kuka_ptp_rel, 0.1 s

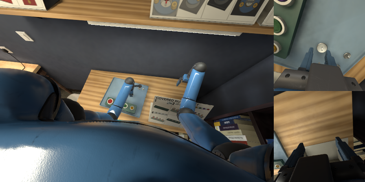R joints 7 26 88 0 -114 -7, 575 -277 211, 0 0 -100, 0 -100 0, 94. L joints -7 4 91 0 -95 111, 456 167 57, 0 0 -100, 97 23 0, 37. Torso joints 806. Base. Camera 91 16 892, 44 11 -89, 25 -97 0

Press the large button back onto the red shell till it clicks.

R: PTP_REL {A1 0.00, A2 -0.03, A3 0.06, A4 0.00, A5 -0.02, A6 0.00}
L: PTP_REL {A1 0.21, A2 0.42, A3 -1.10, A4 0.04, A5 0.64, A6 1.08}
